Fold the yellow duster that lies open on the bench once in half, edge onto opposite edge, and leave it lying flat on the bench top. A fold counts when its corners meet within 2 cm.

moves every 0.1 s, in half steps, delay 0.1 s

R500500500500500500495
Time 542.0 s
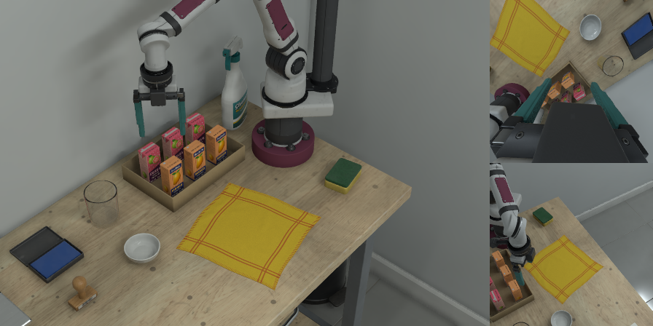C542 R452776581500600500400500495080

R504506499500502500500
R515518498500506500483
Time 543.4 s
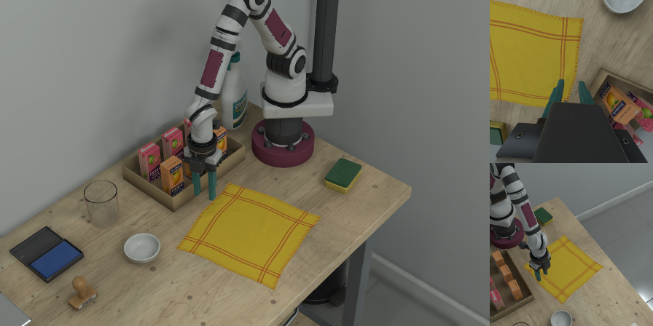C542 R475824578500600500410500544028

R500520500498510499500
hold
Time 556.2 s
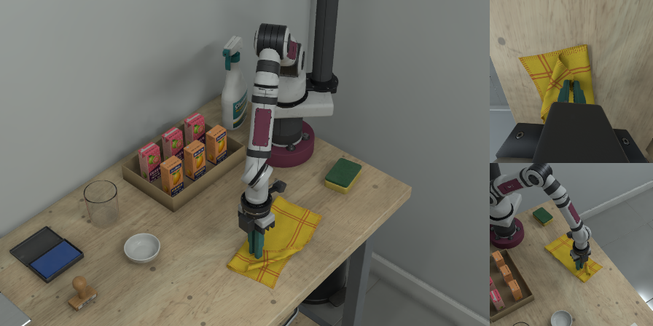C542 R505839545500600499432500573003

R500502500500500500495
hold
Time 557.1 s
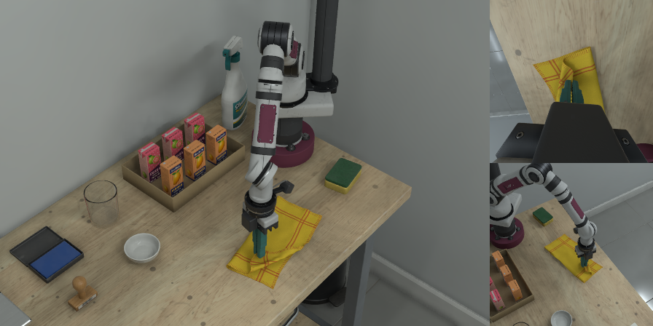C542 R507832539499600500443500582002

R527520437500536500500
R517532455498534499500
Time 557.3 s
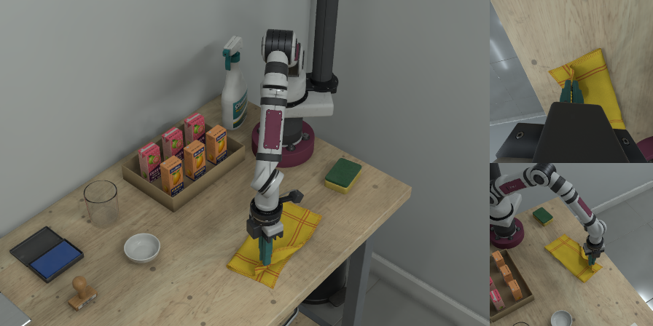C542 R510832531500600501454499589002

R510530474496526499500
R503522488496518499500
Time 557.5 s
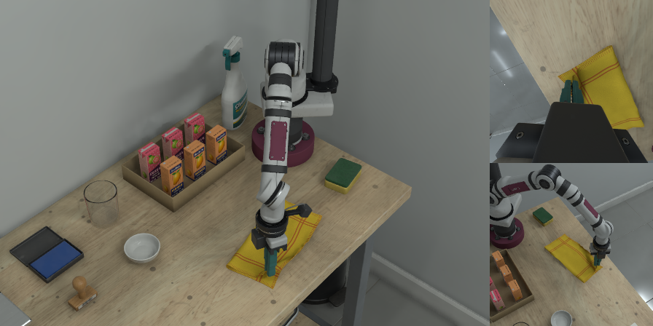C542 R512835526500600501465499594002

R501512496498510499500
hold
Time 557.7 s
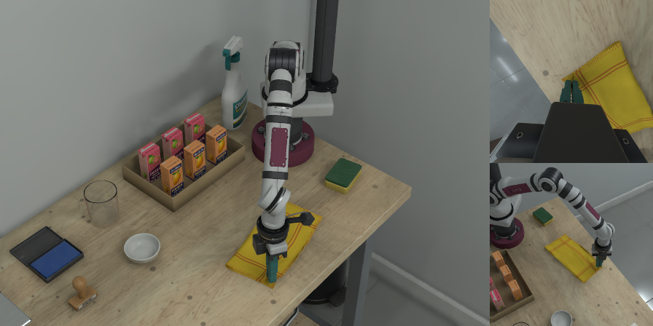C542 R513837524500600500472500596002

R500500500
hold
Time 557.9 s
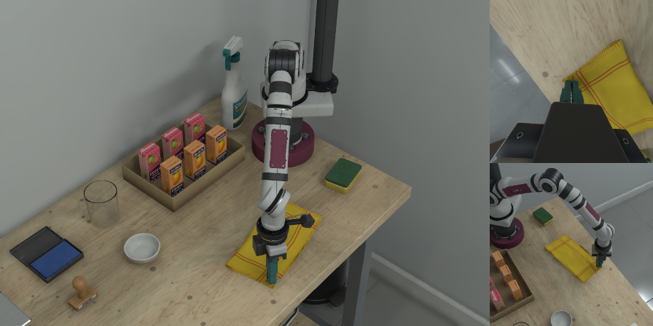C542 R513838524500600500473500596002

R500500500500500500526
R500498500
R500490500
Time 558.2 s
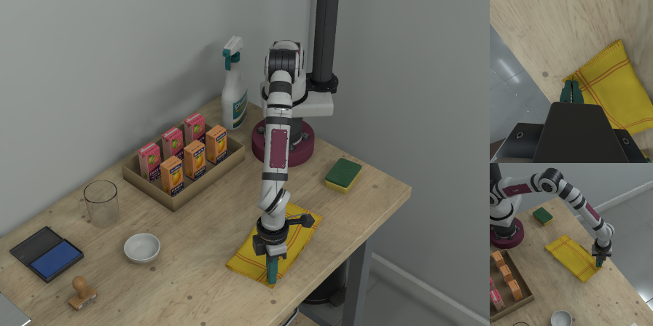C542 R513838524500600500473500596002

R500464500
R500434500
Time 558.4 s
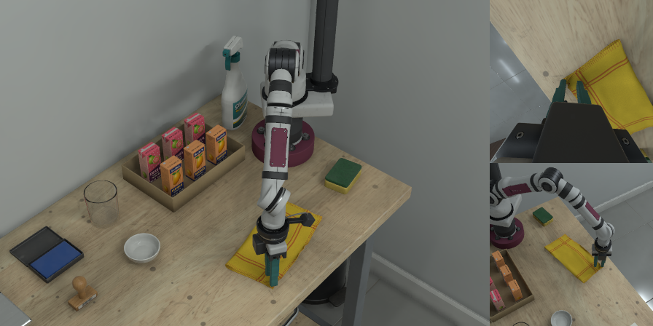C542 R513836524500600500473500596027

R500406500
R500398500
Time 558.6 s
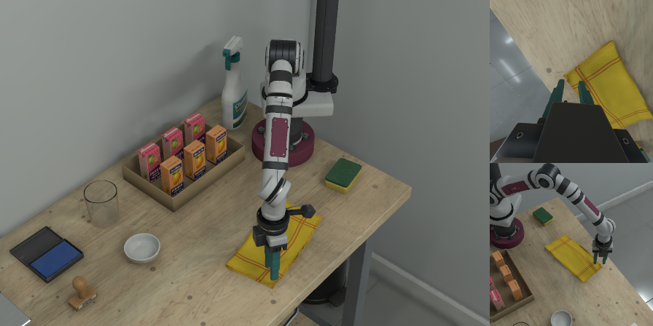C542 R513828524500600500473500596028

R500416500
R500446500502500501500
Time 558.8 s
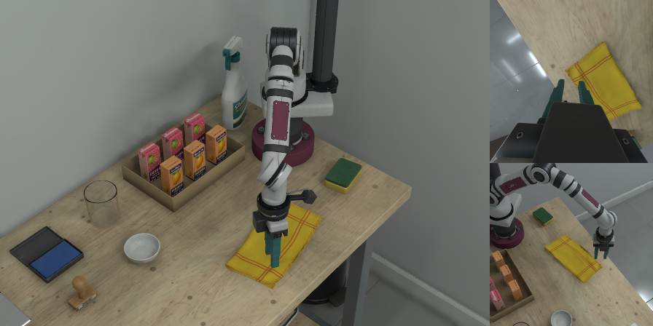C542 R513820524500600499473501596028

R499474502
hold
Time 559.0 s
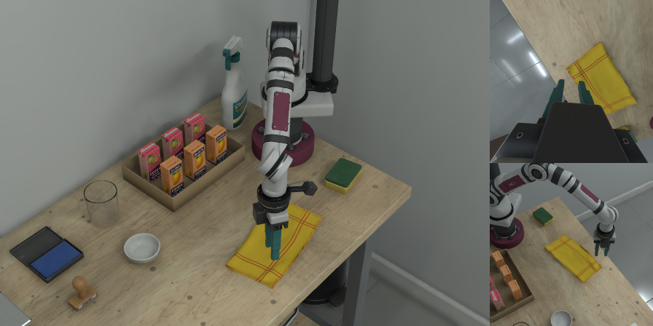C542 R513813524500600500473500596028

hold
hold
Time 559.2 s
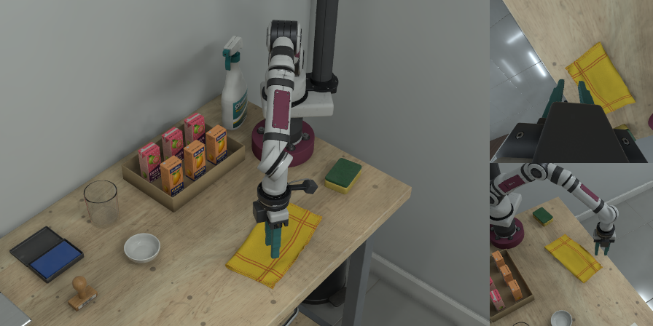C542 R513812524500600500473500596028

hold
hold
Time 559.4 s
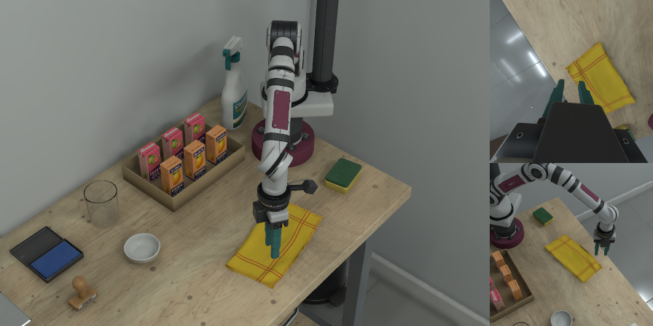C542 R513813525500600500473500596028

hold
hold
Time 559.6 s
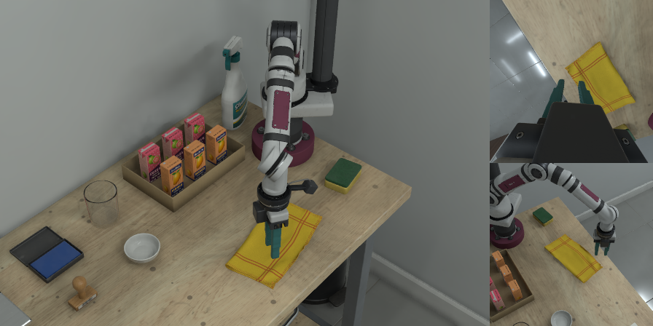C542 R513813525500600500473500596028

hold
hold
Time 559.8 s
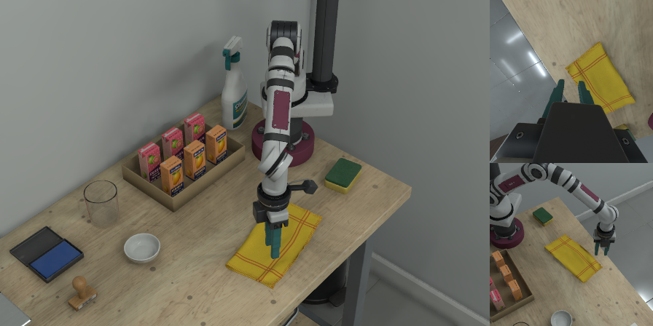C542 R513813525500600500473500596028

done
